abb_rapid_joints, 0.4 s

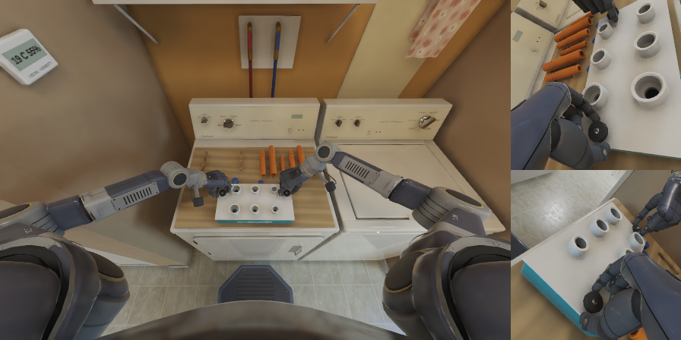R joints 49 63 -100 79 103 -65 -81, 432 -134 989, 0 0 -100, -22 98 0, 19, tips 16 24 124, 16 71 125, 6 45 62, -10 43 56, -22 42 51. L joints 61 66 -113 97 76 -37 -23, 431 138 990, 0 0 -100, -51 86 0, 18, tips 14 -25 124, 16 -70 125, 6 -45 62, -10 -42 56, -22 -42 51. Torso joints 776. Base. Head 0 55. Camera 103 -1 1626, 57 0 -82, 0 -100 0
T_ROB_R: MoveAbsJ [49.0,62.9,-100.3,78.5,102.5,-64.9,-80.7], vmax, fine, tool0;
T_ROB_R: g_MoveTo 19.1;
T_ROB_R: Set_thumb [16.2,23.9,124.3];
T_ROB_R: Set_index [15.6,70.7,125.1];
T_ROB_R: Set_middle [6.2,45.3,62.4];
T_ROB_R: Set_ring [-10.0,42.8,56.3];
T_ROB_R: Set_little [-22.0,42.1,51.1];
T_ROB_L: MoveAbsJ [61.3,65.9,-113.5,97.2,75.8,-36.8,-22.5], vmax, fine, tool0;
T_ROB_L: g_MoveTo 17.6;
T_ROB_L: Set_thumb [13.7,-24.7,124.0];
T_ROB_L: Set_index [15.8,-69.9,125.2];
T_ROB_L: Set_middle [6.3,-44.7,62.4];
T_ROB_L: Set_ring [-9.8,-41.9,56.1];
T_ROB_L: Set_little [-21.9,-42.1,50.7];
Set_torso [775.6];
Set_base [0.0,0.0,0.0];
Set_head [0.0,55.0];

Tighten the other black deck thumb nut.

T_ROB_R: MoveAbsJ [32.1,66.2,-97.3,62.6,106.7,-86.1,-112.9], vmax, fine, tool0;
T_ROB_R: g_MoveTo 17.1;
T_ROB_R: Set_thumb [15.6,26.3,124.3];
T_ROB_R: Set_index [15.2,68.6,125.1];
T_ROB_R: Set_middle [6.2,44.3,68.4];
T_ROB_R: Set_ring [-10.0,41.4,61.3];
T_ROB_R: Set_little [-21.3,40.6,55.5];
T_ROB_L: MoveAbsJ [70.4,46.8,-110.8,106.5,28.2,-52.7,24.9], vmax, fine, tool0;
T_ROB_L: g_MoveTo 18.4;
T_ROB_L: Set_thumb [14.6,-26.6,124.5];
T_ROB_L: Set_index [14.3,-72.6,125.5];
T_ROB_L: Set_middle [6.3,-44.2,68.4];
T_ROB_L: Set_ring [-9.8,-40.9,61.0];
T_ROB_L: Set_little [-21.2,-40.6,55.2];
Set_base [0.2,-0.1,0.0];
Set_head [-0.1,54.9];
